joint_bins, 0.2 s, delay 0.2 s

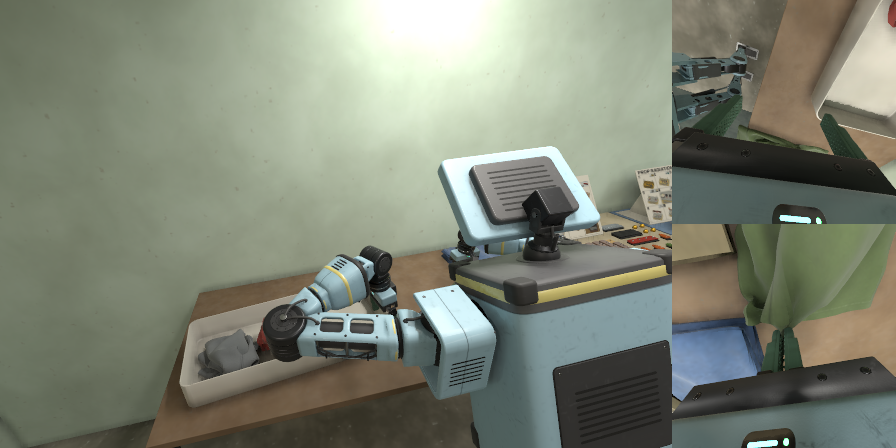R joints 95 21 -77 63 69 -84 35, 641 -164 101, 14 1 -99, -10 100 0, 4. L joints 115 79 -82 142 103 -92 -17, 305 294 242, 2 -10 -99, 99 16 0, 110. Torso joints 455. Base. Camera -449 529 906, 91 -14 -40, -19 -98 -9

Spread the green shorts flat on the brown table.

126 127 128 123 128 130 125 3 128 128 128 128 128 128 128 255 128 128 128 128
